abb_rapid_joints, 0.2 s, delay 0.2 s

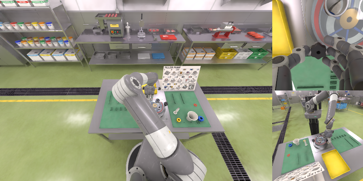R joints -71 60 -54 101 44 63 133, 534 290 115, 0 0 -100, -94 -33 0, 42, tips 0 -31 176, 30 22 177, 0 34 179, -30 24 177. Torso joints 905. Base. Camera 8 188 910, 55 25 -80, 41 -91 0
MoveAbsJ [-70.7,60.2,-54.5,100.8,43.5,63.3,133.0], vmax, fine, tool0;
g_MoveTo 41.6;
Set_thumb [0.0,-31.1,176.1];
Set_index [30.3,22.3,176.6];
Set_middle [0.0,33.8,179.0];
Set_ring [-30.3,23.8,176.6];
Set_torso [905.3];
Set_base [0.0,0.0,0.0];

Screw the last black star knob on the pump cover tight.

g_MoveTo 50.6;
Set_thumb [0.0,-38.1,176.1];
Set_index [30.3,35.5,177.8];
Set_middle [0.0,35.8,178.0];
Set_ring [-30.3,35.2,178.5];
